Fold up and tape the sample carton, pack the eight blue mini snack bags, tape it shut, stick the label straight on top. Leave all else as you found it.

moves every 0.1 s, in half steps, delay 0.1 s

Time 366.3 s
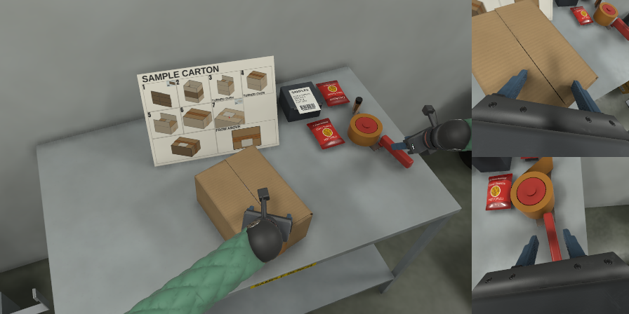C552 R637759464468579552586501551055e747649379 L526740387518569570597497477088e430680260

R501496498500500500496
R499496498501500498500
hold
hold
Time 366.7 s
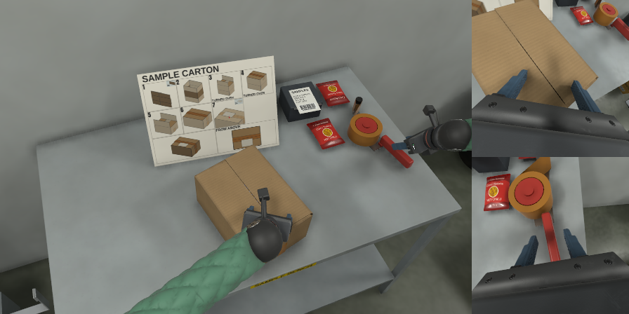C552 R638759464469579552586500551051e747649379 L526740387518569570597497477088e430680260

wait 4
R498496499
hold
hold
R499498498
hold
hold
R496502501
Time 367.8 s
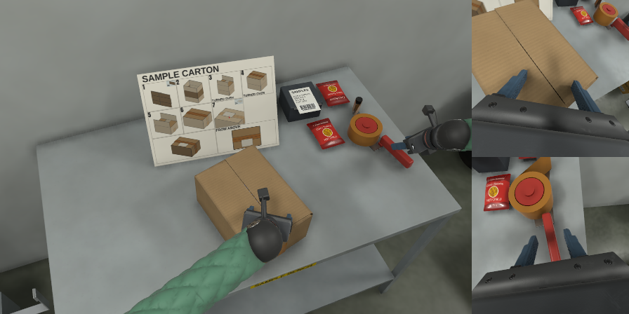C552 R637759464469579552586500551051e747649380 L526740387518569570597497477088e430680260

R495508505
R492514508
R489518511
R485524517
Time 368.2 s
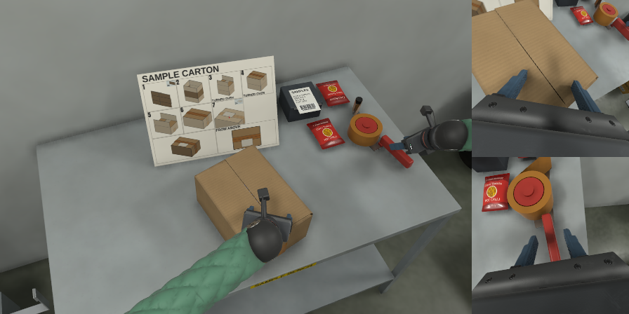C552 R636762465469579552586500551051e744652381 L526740387518569570597497477088e430680260

R485528519e463520523
R484530521
R482528522
R485528517
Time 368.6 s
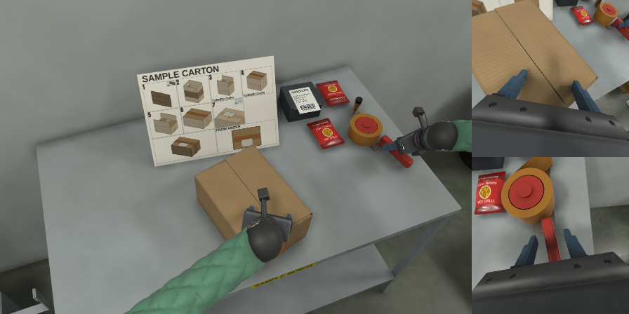C552 R633768470469579552586500551051e738655384 L526740387518569570597497477088e430680260

R488522513
R492514508
R494508507
R495504503
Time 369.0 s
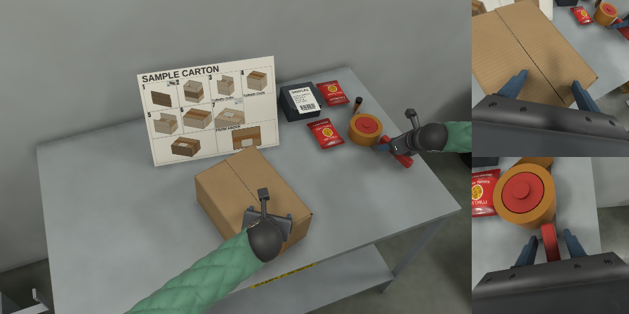C552 R631773473469579552586500551051e735658386 L526740387518569570597497477088e430680260

hold
hold
hold
R499496498500500500460
R499496498500500500460
